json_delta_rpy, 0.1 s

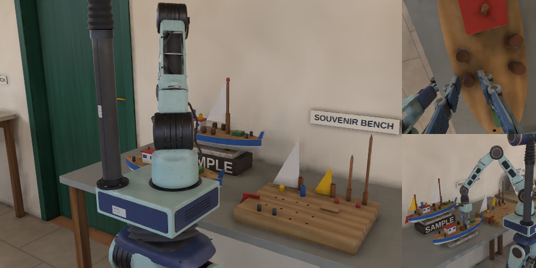R 355 296 80, 0 0 -100, 100 0 0, 38. Base. Camera -812 -680 609, 79 55 -26, 57 -82 -1

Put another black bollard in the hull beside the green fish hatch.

{"arm": {"position": {"x": -0.5, "y": -4.4, "z": 8.0}}}
